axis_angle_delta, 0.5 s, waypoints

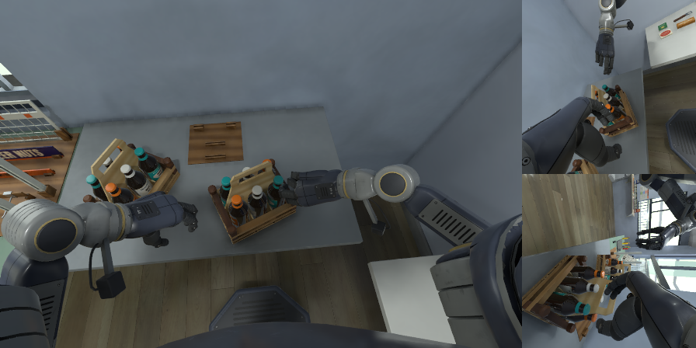R 381 -129 281, 65 21 -73, -30 95 0, 44, tips 15 17 124, 23 77 125, 6 76 125, -10 41 66, -22 39 59. L 272 152 333, -1 0 -100, -53 85 0, 42, tips 15 -18 124, 24 -75 125, 6 -75 125, -10 -41 66, -21 -40 60. Base. Head -6 60. Camera 98 -7 855, 49 -5 -87, -10 -99 0

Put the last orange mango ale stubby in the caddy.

right position: 0.9 -6.2 -0.1; rotation: -0.96 0.28 0.01 0.2; thumb: 0.0 0.0 0.0; index: 0.0 0.0 0.0; middle: 0.0 0.0 0.0; little: 0.0 0.0 0.0
left position: 0.0 0.0 0.0; gripper: 4.2; thumb: 0.0 0.0 0.0; index: 0.0 0.0 0.0; middle: 0.0 0.0 0.0; ring: 0.0 0.0 -0.1; little: 0.0 0.0 0.0
base: 0.0 0.0 0.0
head: -0.1 0.0
